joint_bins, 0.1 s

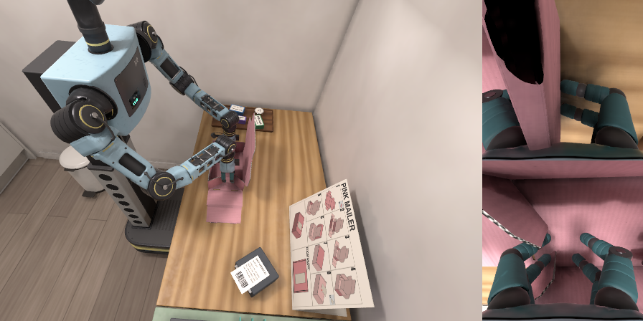R joints 32 11 -60 78 28 -84 -39, 442 -33 30, 8 0 -100, -4 100 -1, 41, tips 19 -24 130, 19 33 131, -19 23 131, -19 -27 131. L joints 19 21 -43 83 29 -83 -52, 424 151 -5, 0 -2 -100, -4 100 -2, 6, tips 19 3 107, 19 -19 107, -19 -19 107, -19 3 106. Torso joints 828. Base. Camera 481 -644 950, 1 61 -79, 100 6 6

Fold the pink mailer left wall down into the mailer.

132 122 128 118 129 130 126 101 128 130 129 128 126 128 128 128 128 128 127 128 128 128 128 128 128 128 128 6 128 128 128 128 128 128 128 128 128 128 128 128 128 128 128 128
